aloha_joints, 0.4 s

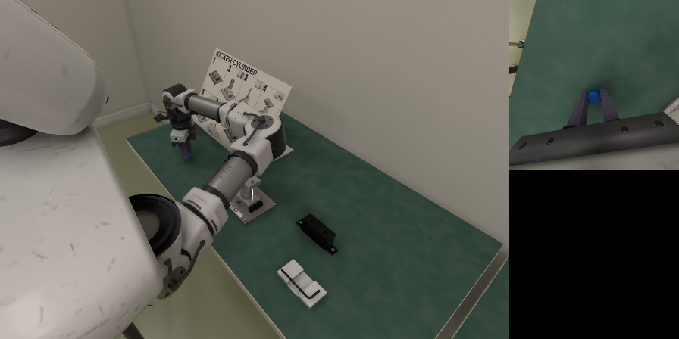R joints -16 100 -95 93 -80 85 -31, 492 485 16, 1 0 -100, 65 76 1, 23. Torso joints 576. Base. Camera 231 -327 669, 42 62 -66, 83 -55 1
[-0.283, 1.751, -1.658, 1.625, -1.404, 1.477, -0.544, 0.21, 0.576, 0.000, 0.000, 0.000]

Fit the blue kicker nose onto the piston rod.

[-0.275, 1.800, -1.606, 1.616, -1.352, 1.528, -0.555, 0.00, 0.576, 0.000, 0.000, 0.000]
